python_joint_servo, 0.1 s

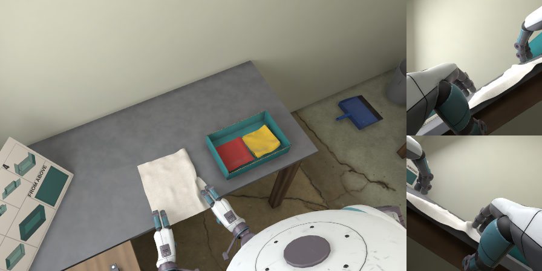R joints 26 40 -65 115 -72 -63 101, 521 -78 733, 76 4 -65, 64 3 76, 71, tips 21 12 153, 30 104 154, 6 104 154. L joints -2 22 -18 115 -89 -12 101, 533 124 737, 75 -18 -64, -62 15 -77, 71, tips 21 -12 153, 30 -104 155, 6 -104 154. Torso joints 483. Base. Camera 112 144 2007, 46 -24 -85, -51 -86 -4
right.servo_j([0.451, 0.703, -1.131, 2.005, -1.264, -1.102, 1.758])
right.gripper.move(0.071)
right.move_thumb(0.021, 0.012, 0.153)
right.move_index(0.030, 0.104, 0.154)
right.move_middle(0.006, 0.104, 0.154)
left.servo_j([-0.033, 0.392, -0.322, 2.013, -1.555, -0.211, 1.767])
left.gripper.move(0.071)
left.move_thumb(0.021, -0.012, 0.153)
left.move_index(0.030, -0.104, 0.155)
left.move_middle(0.006, -0.104, 0.154)
torso.move(0.483)
base.move(0.000, 0.000, 0.000)

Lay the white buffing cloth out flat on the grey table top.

right.servo_j([0.447, 0.704, -1.131, 2.014, -1.261, -1.104, 1.748])
right.gripper.move(0.072)
left.servo_j([-0.028, 0.389, -0.318, 2.011, -1.528, -0.207, 1.744])
left.gripper.move(0.072)
left.move_index(0.030, -0.103, 0.155)
torso.move(0.482)
base.move(0.000, 0.000, -0.001)
